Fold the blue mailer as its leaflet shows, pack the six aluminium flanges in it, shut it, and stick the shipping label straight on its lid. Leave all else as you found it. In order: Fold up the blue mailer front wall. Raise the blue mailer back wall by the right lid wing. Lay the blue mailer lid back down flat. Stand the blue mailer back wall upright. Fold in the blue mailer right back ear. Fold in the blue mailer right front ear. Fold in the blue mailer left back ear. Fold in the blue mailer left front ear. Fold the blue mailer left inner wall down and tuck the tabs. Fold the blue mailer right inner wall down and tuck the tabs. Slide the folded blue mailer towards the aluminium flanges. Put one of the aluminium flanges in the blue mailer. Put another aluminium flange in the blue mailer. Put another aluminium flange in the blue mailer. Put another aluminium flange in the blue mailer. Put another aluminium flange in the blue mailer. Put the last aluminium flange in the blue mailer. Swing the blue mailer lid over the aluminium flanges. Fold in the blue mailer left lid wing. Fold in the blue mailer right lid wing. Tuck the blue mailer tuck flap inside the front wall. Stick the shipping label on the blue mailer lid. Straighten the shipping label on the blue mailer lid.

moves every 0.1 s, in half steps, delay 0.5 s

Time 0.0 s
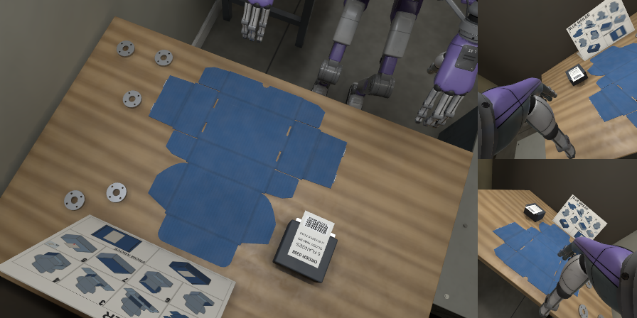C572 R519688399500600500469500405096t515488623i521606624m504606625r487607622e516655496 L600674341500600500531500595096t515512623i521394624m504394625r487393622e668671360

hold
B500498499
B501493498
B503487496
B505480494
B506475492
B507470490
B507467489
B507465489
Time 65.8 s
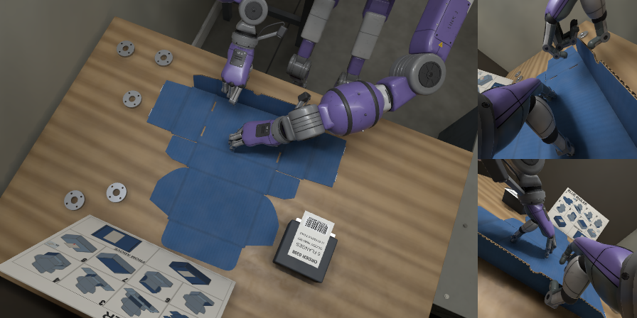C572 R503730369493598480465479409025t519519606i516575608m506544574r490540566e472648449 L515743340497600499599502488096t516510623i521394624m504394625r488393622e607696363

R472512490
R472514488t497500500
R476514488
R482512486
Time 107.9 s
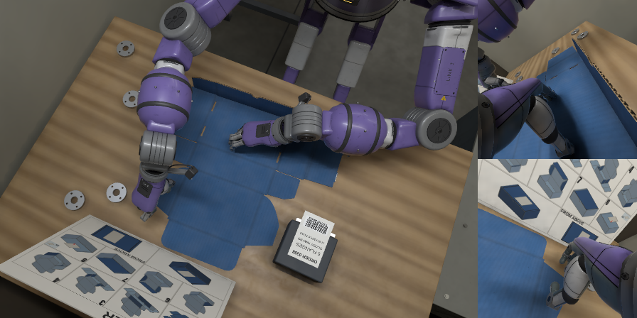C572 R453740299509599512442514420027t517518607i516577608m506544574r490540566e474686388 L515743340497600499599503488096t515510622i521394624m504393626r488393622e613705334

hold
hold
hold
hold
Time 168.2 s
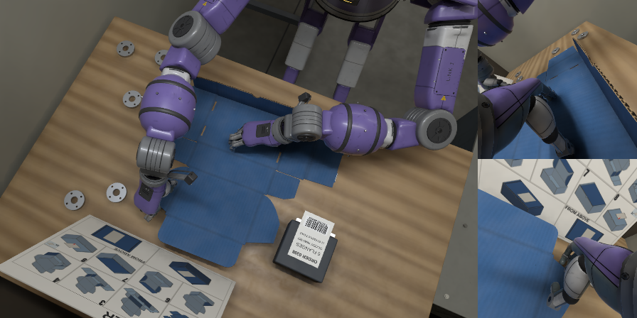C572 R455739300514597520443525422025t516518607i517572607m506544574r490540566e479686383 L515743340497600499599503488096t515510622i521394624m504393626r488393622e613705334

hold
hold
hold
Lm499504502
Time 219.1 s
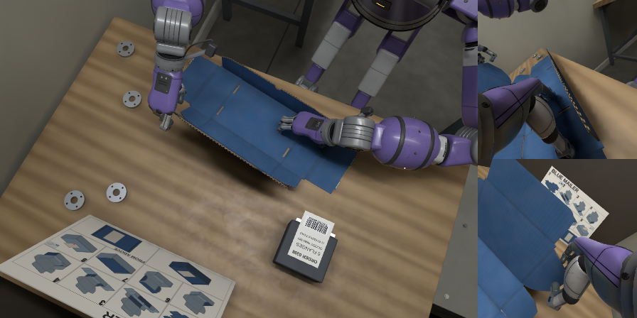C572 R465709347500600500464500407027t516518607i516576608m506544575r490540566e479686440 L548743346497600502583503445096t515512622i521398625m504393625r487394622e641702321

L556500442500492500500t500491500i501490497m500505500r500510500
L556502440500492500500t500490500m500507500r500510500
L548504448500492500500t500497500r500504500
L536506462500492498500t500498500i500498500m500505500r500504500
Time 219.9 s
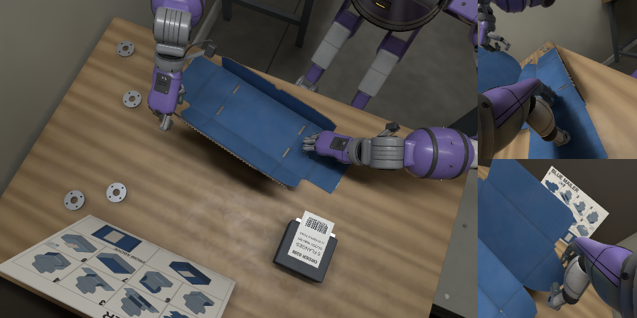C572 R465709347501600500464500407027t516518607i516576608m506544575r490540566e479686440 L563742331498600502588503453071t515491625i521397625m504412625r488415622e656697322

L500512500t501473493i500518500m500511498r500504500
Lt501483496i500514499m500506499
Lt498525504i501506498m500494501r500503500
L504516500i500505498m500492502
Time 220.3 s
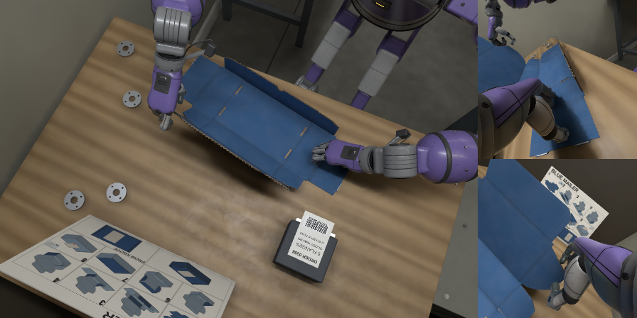C572 R465709347500600500464500407027t516518607i516576608m506544575r490540566e479686440 L568743326498600502591502458057t516483624i521406627m504416625r488413622e662695324

L504522500
R500500498 L504526500t499522503
L506528500t498524502i500499500
L506530500t498527502
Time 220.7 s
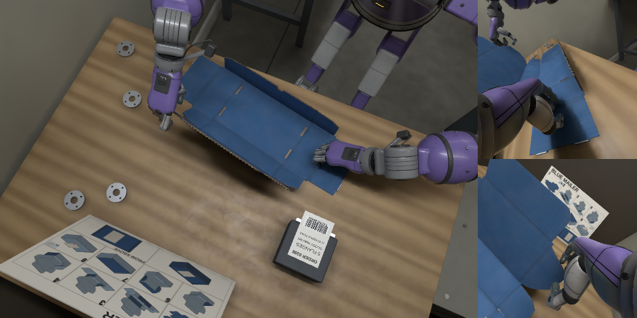C572 R465709347501600500464500407027t516518607i516576608m506544575r490540566e479686440 L567743326497600502591504458024t517460619i521416626m504426623r488416622e662695324

Lt498531502i500499501m500498501
L508532500t498533502m500497501
Lt497535501m500496501
Lt497537500
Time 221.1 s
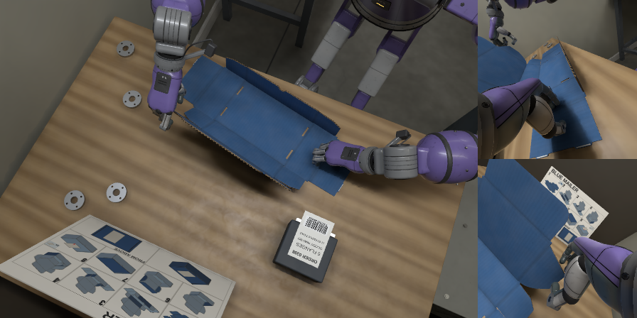C572 R465709347501600500464500407027t516518607i516576608m506544575r490540566e479686440 L567743326497600502591504458038t517472622i521419625m504419625r488417622e662695324

L512532496t497539499
Lt498540498m500501500
Lt498538496
L512534498
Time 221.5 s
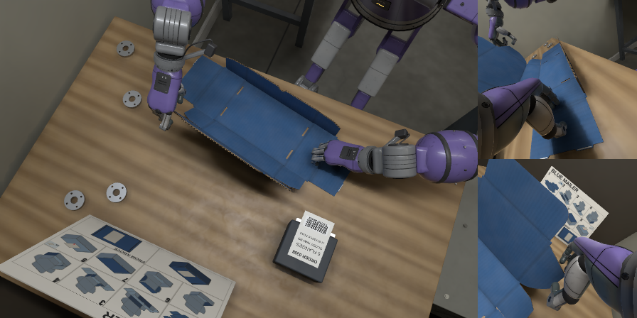C572 R465709347501600500464500407027t516518607i516576608m506544575r490540566e479686440 L566743327497600502591503458042t516475622i521418626m504419625r488417622e661695324

L512532498t498524495
Lt500494500
Lt501477504
Lt501474503
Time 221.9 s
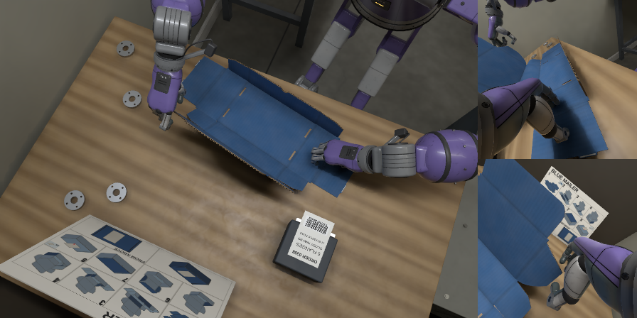C572 R465709347501600500464500407027t516518607i516576608m506544575r490540566e479686440 L566743326499600501591502458062t515494625i521418626m504417626r488417622e661695323

Lt501472503i500504500
Lt501472501i500505500m500505501
Lt502472499m499506500
Lt502471498i500505499m499507500
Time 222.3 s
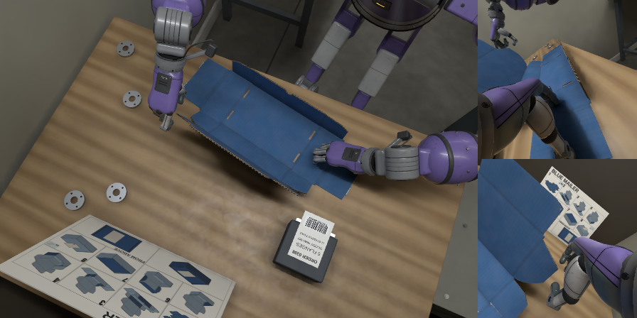C572 R466709347500600500464500407027t516518607i516576608m506544575r490540566e479686439 L568743326496600502591505458083t514513622i521415626m504415625r488417622e663695324

R502498504500498500500 Lt502472498m499508500
R508494512500496500500 L498530504t502474498m500508501
R512490520500494500500 Lt502476498i500500501
R516488526500492500500 L498528504t502476498i500498501
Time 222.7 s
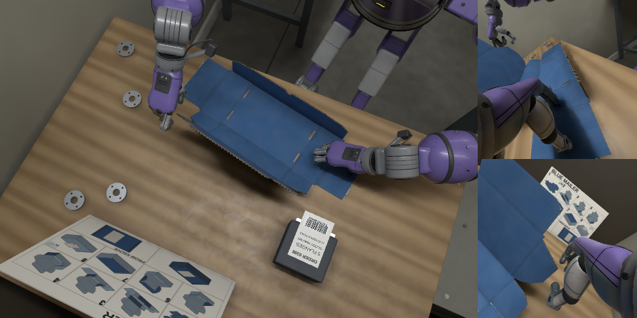C572 R465709347500600500464500407027t516518607i516576608m506544575r490540566e479686440 L568743326498600501591502458073t514502624i521416626m504413625r488417622e662695324

R518488528500492500500 Lm500507500
R520488528500492500500
R520490530502492498500 Li500499500
R518494528502492498500 Lt502485499
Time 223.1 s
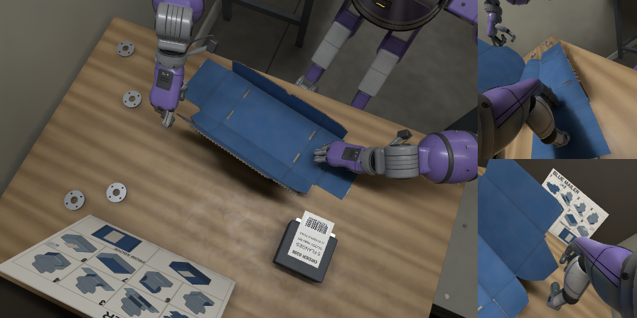C572 R467708349500600500466500406027t516518607i516576608m506544575r490540566e479685441 L568743326499600500591501458059t515492623i521420625m504416625r488417622e662695323

R518496528500490500500 Lt501486500m500503500
R518500528500490500500 Lt501487500
R518504530502490498500 Lt501488500m500501500
R518506532502488498500 Lt501490500
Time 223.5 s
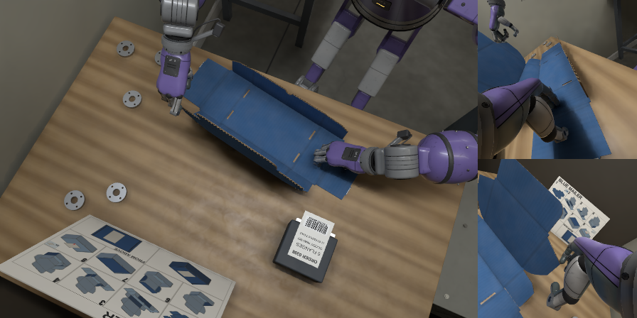C572 R471705356500600499471499404027t516518607i516576608m506544575r490540566e478684448 L568743326498600501591502458051t515484623i521418626m504420625r488417622e662695323

R520508532500486500500i500500499 Lt501491500m500499500
R520508534500486500500 Lt501492500m500498500
R520510534502488498500 Lt501493500m501497500
R520510532502488498500i500499500 Lt501494500m501497500
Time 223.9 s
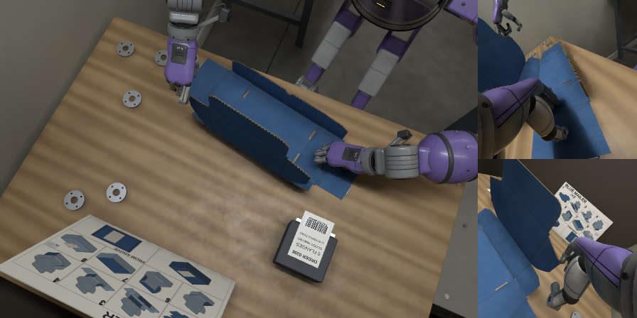C572 R475704362500600500478499403027t516518607i516577608m506544575r490540566e479683455 L568743325499600500591501458049t515483624i521418626m504422625r488417622e662695323

R518510530500486500500 Lt501495500m500497500
R516512528500486500500 Lt501496500
R514512526502488498500 Lt501497501
R512510524504488498500i500499501 Lt501497501i501499500m500498501
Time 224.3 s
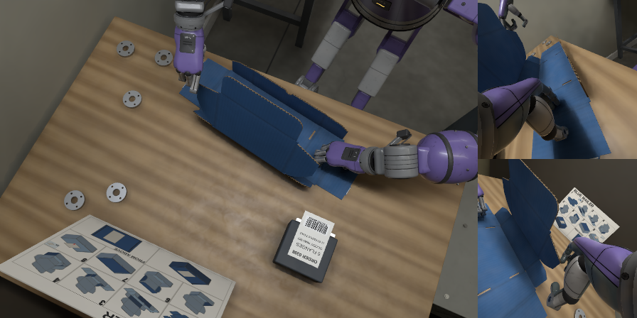C572 R480705370500600500487500401028t516518607i516577607m506544575r490540566e480680463 L568743325500600500591501458049t515484624i521418625m504421625r488417622e661695323

R512508520504488500500 Lt501498501i501498500m500499500
R512510518506488500500 Lt500499501i500499500
R512510516508488500500i500499500
R510510514508488500500 Lt500500501
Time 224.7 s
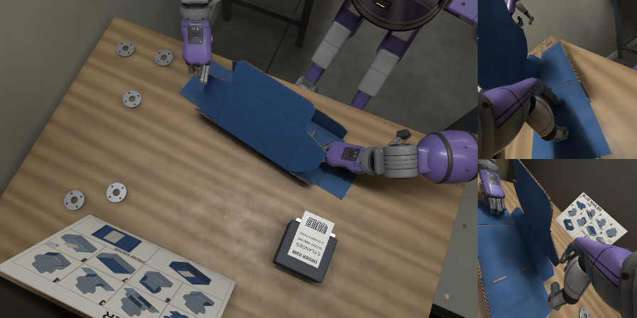C572 R484707377500600500497500400028t516518607i516577607m506544575r490540566e481677472 L568743325499600500591501458051t515484624i521419625m504418625r488417622e661695323

R510510514506488500500 Li500501500m500501500
R510512516506488500500 Lt500501500
R512512516508488500500
R512514516510490500500 Lt500502500
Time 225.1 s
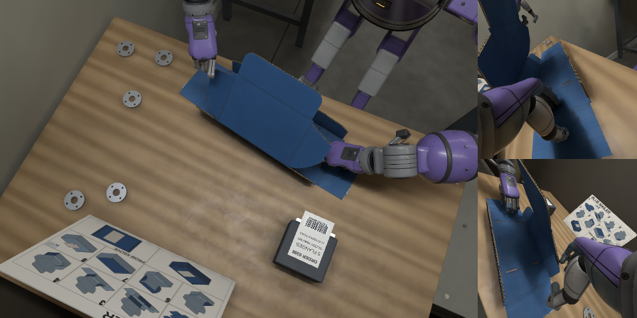C572 R486709382500600503505503400027t516518607i516576608m506544575r490540566e483674476 L568743326500600500591500458053t515485625i521417625m504417625r488417622e661695323

R510516516510490500500
R510516514508490502500 Lt500502501
R508514512508490502500 Lt500503501i500499500
R506514512508492502500 Lm500499500
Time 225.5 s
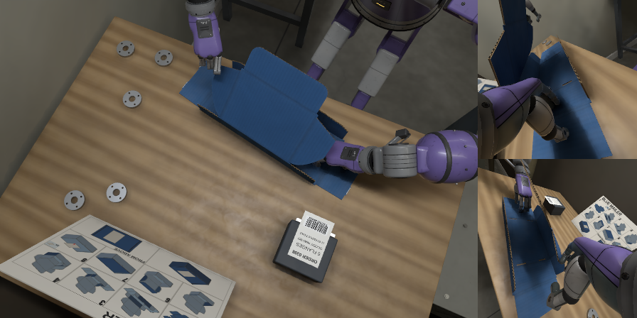C572 R488711386499600508514508401027t516518607i516576608m506544575r490540566e483673478 L567743326500600500591500458053t515486624i521418625m504418625r488417622e661695323

R506510508506494500500
R504508504i500500499 Lt501504501
R502506500502498500500
Lt501505501
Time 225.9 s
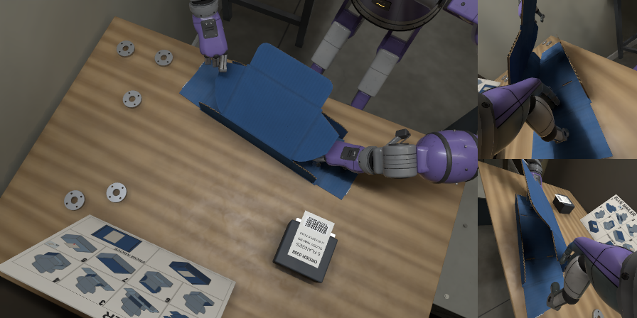C572 R491714390497599513521514403027t516518607i516576608m506544575r490540566e483672478 L567743326499600500591501458053t515486624i521418625m504418625r488417622e661695323

R500500498i500501500
Lt500505501
Ri500501501 Lt500506501
hold
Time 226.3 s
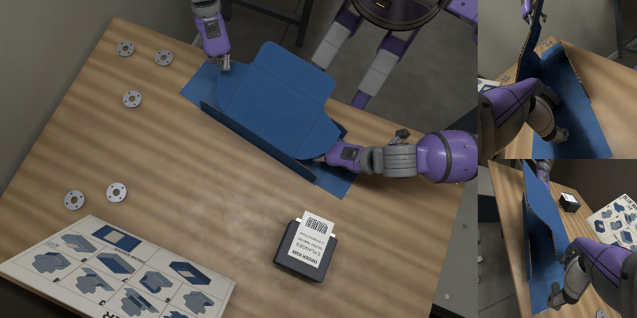C572 R492715392496599517525517405027t516518607i516576607m506544575r490540566e484672479 L567743326499600500591501458054t515487624i521418625m504417625r488417622e661695323

R500498494500502500500
R500494486498504500500 Lt500506500
R498486476494506500500 Lt501507500
R496480470492510498500
R494478466492512498500e492506482
R492478462492514500500 Lt501507501
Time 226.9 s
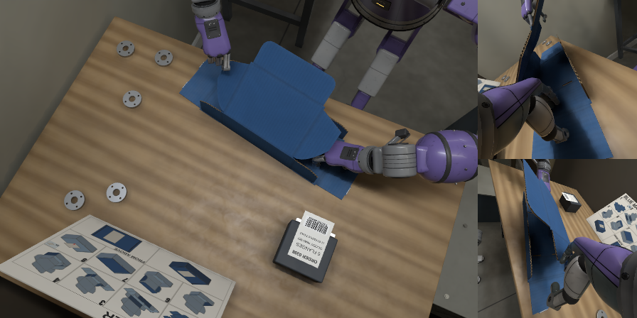C572 R492715392496599517524517405027t516518607i516576607m506544575r490540566e484672479 L567743326500600500591501458055t515487624i521417625m504417625r488417622e661695323

R490480460492514500500
R490482460492514500500
R488484462492514500500 Lt500508501
R488486462494514500500
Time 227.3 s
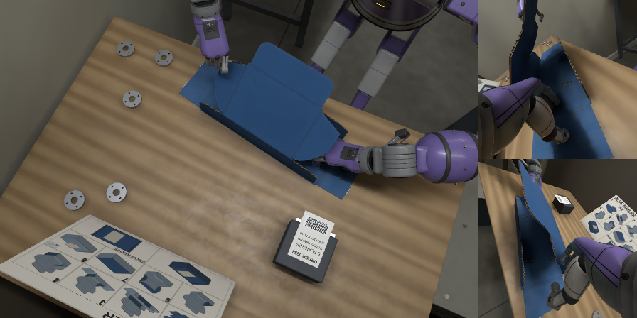C572 R491711386498599512518512402027t516518607i516576607m506544575r490540566e482674476 L567743326499600500591501458055t515488624i521418625m504417625r488417622e661695323

R486488462494516500500
R488490462494516500500
R488490462496516500500 Lt500509500
R486492460496514500500
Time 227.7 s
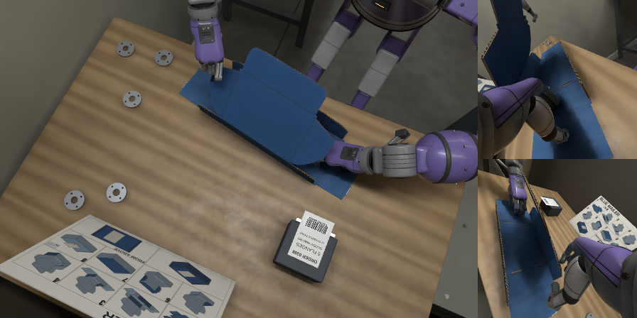C572 R489708379499600507509507401027t516518607i516577608m506544575r490540566e481676471 L567743326499600500591501458055t515488624i521417625m504417625r488417622e661695323

R486496458496514502500
R484498458496516502500
R482500458498518500500 Lt501509501
R480502456500516500500
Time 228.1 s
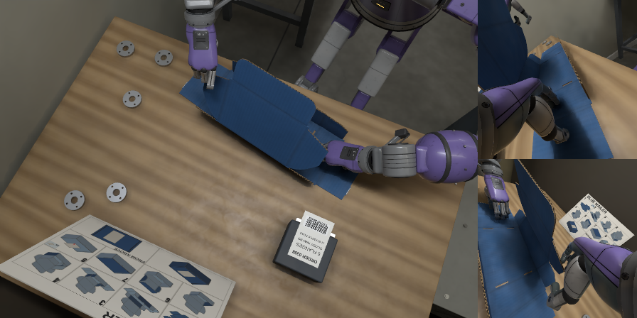C572 R487705371500600502497502400028t516518607i516577608m506544575r490540566e480679465 L567743326499600500591501458055t515488625i521417625m504417625r488417622e661695323

R480504456500514502500
R484506462500514502500
R488504472500512500500
R490504478500508500500 Lt500509500
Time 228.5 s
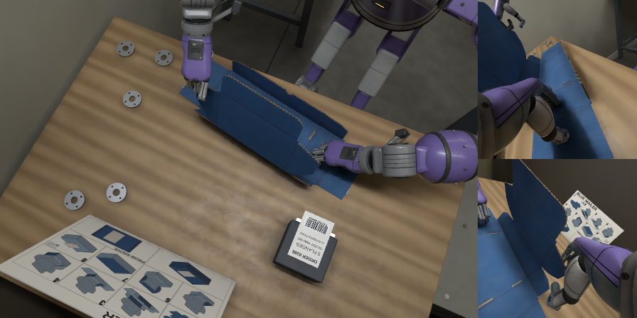C572 R483704363500600500486500401028t516518607i516577608m506544575r490540566e479682457 L567743326499600500591501458056t515488624i521417625m504417625r488417622e661695323

R492504486
hold
R500502496 Lt500510499
hold
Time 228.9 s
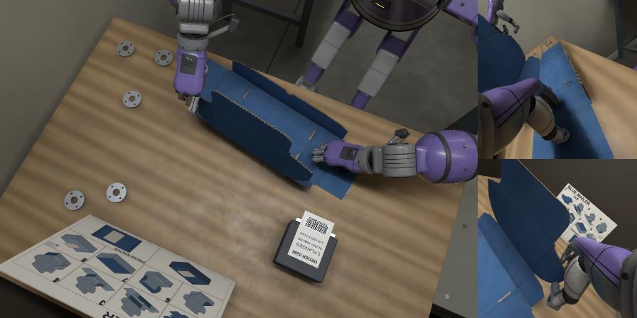C572 R479704354501600500474500403028t516518607i516577608m506544575r490540566e478685446 L567743326499600500591501458056t515488625i521417625m504417625r488417622e661695323

hold
hold
hold
R500500498 L508530502t501508501m500500501
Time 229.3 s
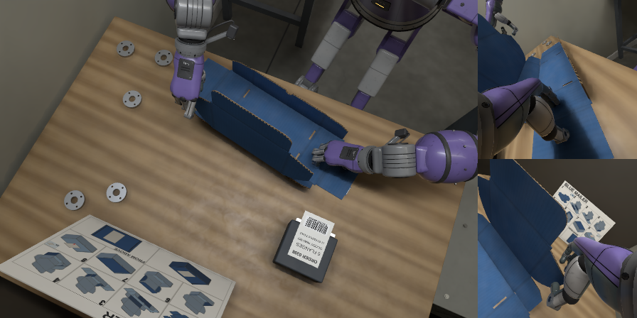C572 R478705353500600500473500404028t516518607i516577608m506544575r490540566e478685445 L567743326499600500591501458056t515488625i521417625m504417625r488417622e661695323

Li500501500
R502500496 Lt501507501
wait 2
L506522502t501507501i500499500
L506512502
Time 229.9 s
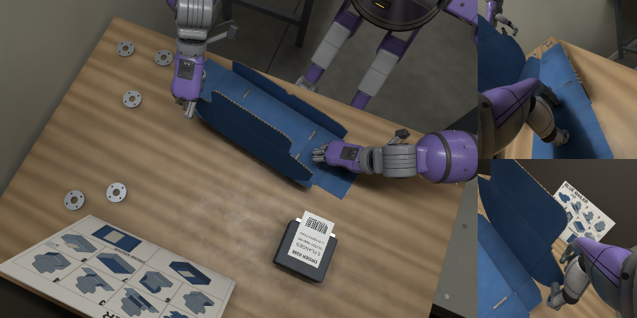C572 R478705353500600500473500404028t516518607i516577608m506544575r490540566e478685445 L567743326499600501591501458056t515489624i521417625m504417625r488417622e661695323

L510508500
L516504496m500501500
R500500500 L526504490502502502500t501505500
L534506484m500500499
L530506484502502502500t501501500
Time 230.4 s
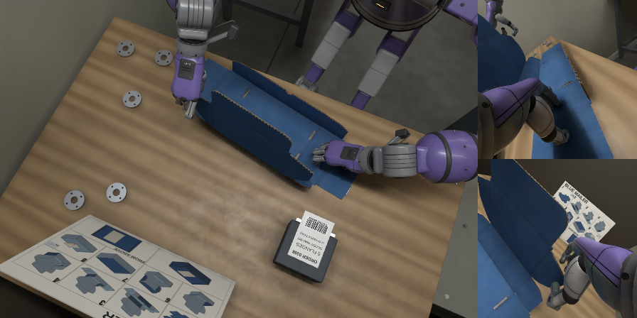C572 R479705353500600500473500404028t516518607i516577608m506544575r490540566e478685445 L567743326499600501591501458056t515488624i521418625m504417625r488417622e661695323

L522508488t500501500
L512510494500502500500t500501500
L506514498t499502500
hold
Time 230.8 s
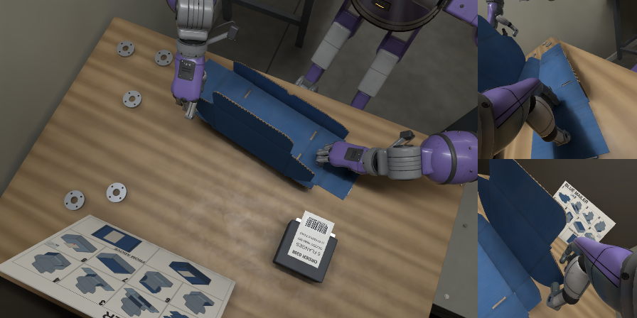C572 R479705352500600500473500404028t516518607i516577608m506544575r490540566e478685444 L570743325498600502590502457060t516493625i521417625m504418626r488417622e664694324

L502514500t498504500
hold
Lt497505500
L502514500
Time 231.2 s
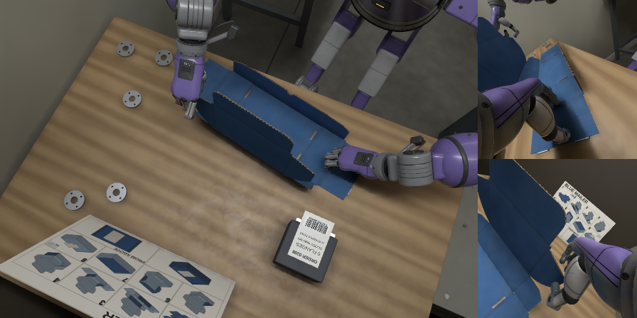C572 R479705352500600500473500404028t516518607i516577608m506544575r490540566e478685445 L575742323498600502590503456056t517488625i521417625m504418625r488417622e668692325

L502518500
L502520500t496505500
L502522500
L502524500
Lt496505500
Lt495504500
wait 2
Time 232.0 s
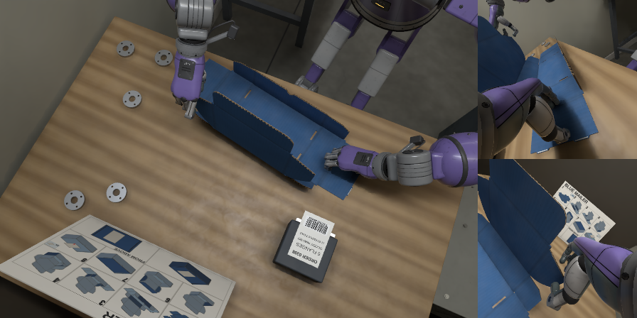C572 R479705353500600500473500404028t516518607i516577608m506544575r490540566e478685445 L575743323499600501590502456056t517488624i521417625m504418625r488417622e667693325

hold
Lt494504500
Li500501500
hold
hold
Lt494503501
hold
Lt493503501
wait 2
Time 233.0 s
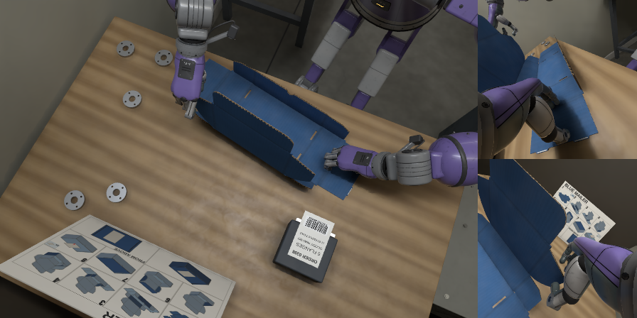C572 R479705353500600500473500404028t516518607i516577608m506544575r490540566e478685445 L575743323499600501590501457056t516488624i521418625m504418625r488417622e667693325

hold
L502524500500502502500
L502526500500504500500t493504499
Li500499500
Lt493504499
Lm500500501
hold
L502526498
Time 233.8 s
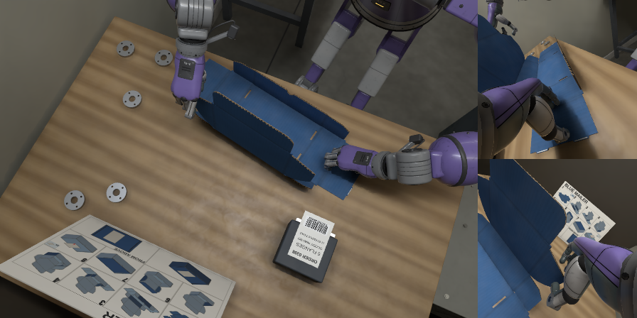C572 R479705353500600500473500404028t516518607i516577608m506544575r490540566e478685445 L575743323500600500590500456055t515488625i521418625m504418625r488417622e667693325

hold
L502526498500502500500t492503500i501498501m500499501
hold
Li501497501
Li501497500
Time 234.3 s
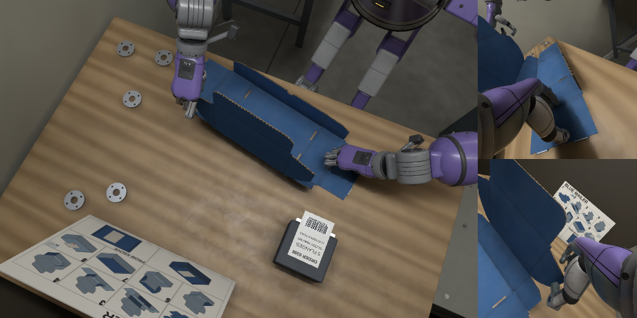C572 R479705353500600500473500404028t516518607i516577608m506544575r490540566e478685445 L575743323500600500590500456055t516489624i521419625m504418625r488417622e667693325

hold
Li501496500
R494500498500498500500 Lm500498501
R486496500498494502500
R478492504494488502500
R468488506490482502500
R466490508490480500500 Lt491503499
R470496508490478500500 Li501496500
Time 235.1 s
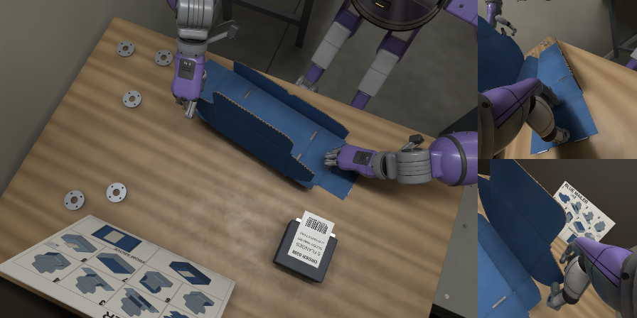C572 R479705353500600500473500404028t516518607i516577608m506544575r490540566e478685445 L575743323500600500590500456055t516489624i521419625m504418625r488417622e667693325

R476498504490478500500
R478502504490478500500
R480504504488478498500 Li500496500
R480506506488478498500 Lt493502500
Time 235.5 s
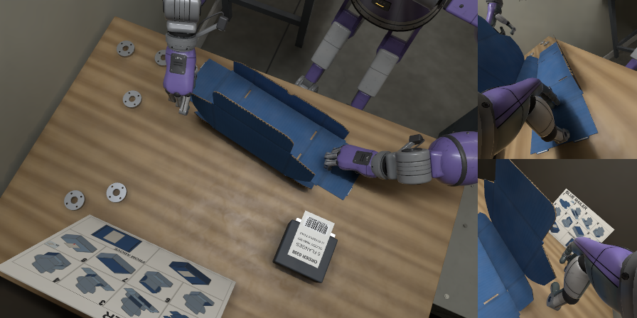C572 R473702354499600494485494401028t516518607i516577608m506544575r490540566e478684449 L575743323500600500590500456055t516489624i521418625m504418625r488417622e667693325

R480508506490480498500
R482510504490478498500 Lt494501500m500497501
R484512504490478496500 Lt495501500i500498500
R484516504490478496500 Li500499500
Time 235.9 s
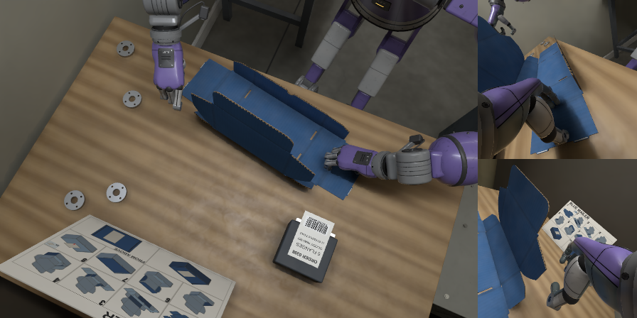C572 R469702355501599487499487401028t516518607i516577608m506544575r490540566e479685452 L575743323499600500590501456057t514489624i522417625m504418625r488417622e667693325

R486520504490478498500 Li499499500
R488522504490478498500e504508498 Lt496501500i499500500
R490524504490478498500
R488526504490478498500 Lt497500501m499497502
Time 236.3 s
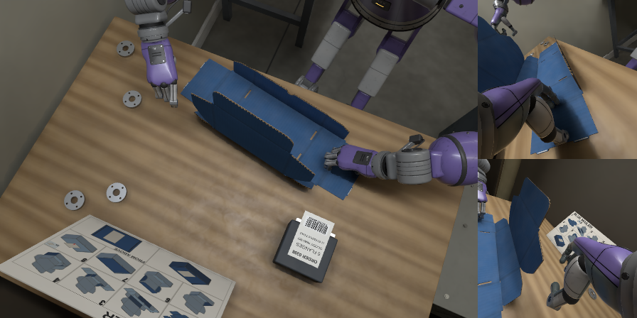C572 R465703357505598479515478404028t516518607i516577608m506544575r490540566e479686454 L575743323499600500590501456057t513489624i522416625m504418625r488417622e667693325

R492528504492480498500 Li499501501
R494526504492482498500
R498522502494486498500 Lt498500500
R498520498496490500500 Lt498500500i500502500
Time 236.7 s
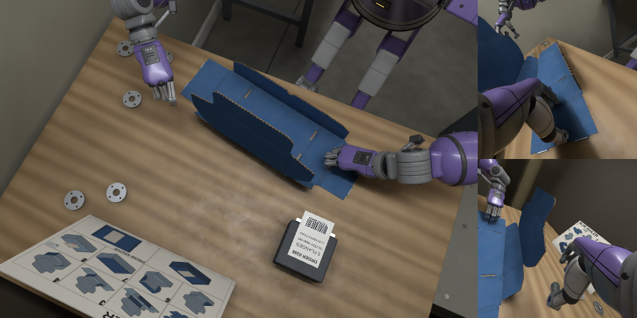C572 R463707358511596473530470409028t516518607i516577608m506544575r490540566e480689454 L575743323499600500590501456058t514489624i521416625m504418625r488417622e667693325

R498514498498494500500
Lt499500500i500502499m500496501
hold
R500502496 Lt499499500
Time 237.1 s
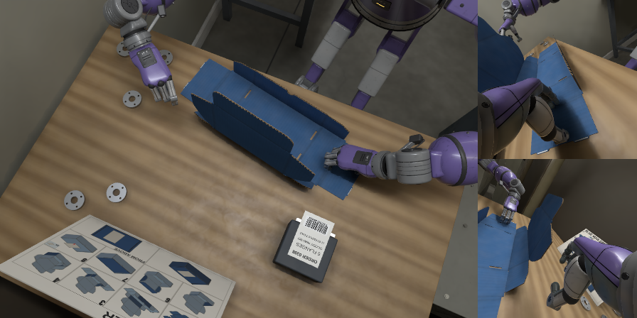C572 R461712359517593468542464417028t516518607i516577608m506544575r490540566e481692452 L575743323499600500590501455057t514489625i520416626m504418626r488417622e667692325

hold
Lt499500500
Rt501500500 Li501500500
Rt515507503i500506502m500500505r500500501 Lm499496501
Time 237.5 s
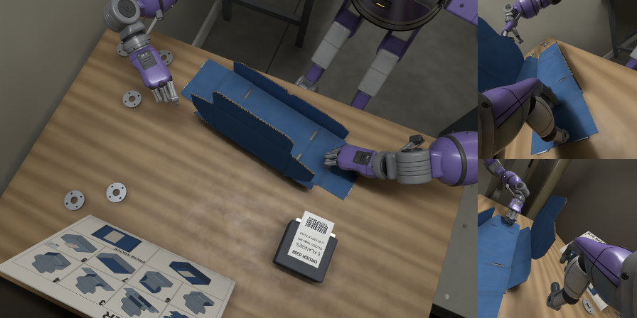C572 R461714360518593467545462419028t516518607i516577608m506544575r490540566e481693450 L575743323499600500589501455057t514489624i521417625m504418625r488417622e667692325

Rt539525501i501530507m498509529r500499516 Lt500499501
Rt550545490i503554498m497551550r497525548
Rt539560475i509555488m498595531r493576547 Li500499501
Rt508561467i509535484m500595500r493598518
Rt492544472i507514489r496577488 Lm498497501
Rt486524484m501520486r499534482
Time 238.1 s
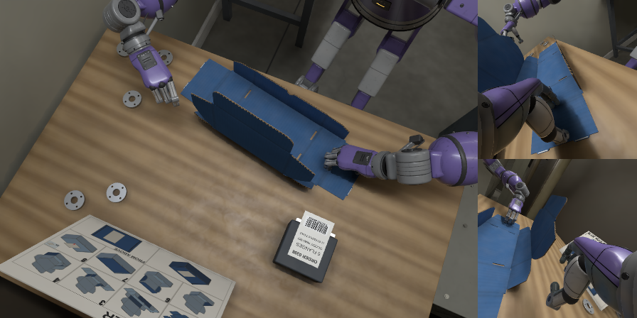C572 R461714359518593467545463419027t519519607i516578608m506544576r490540566e481693450 L575743323499600500589500455056t514489624i521418625m504418625r488417622e667692325

Rt492507497i498491509m500501499r500510491
Rt495488510i491462526m499463518r500482511 Lt501500500m500499501
Rt489471515i490428529m500414506r504429513
Rt477458510i495423516m502405471r507404480 Lm500500501
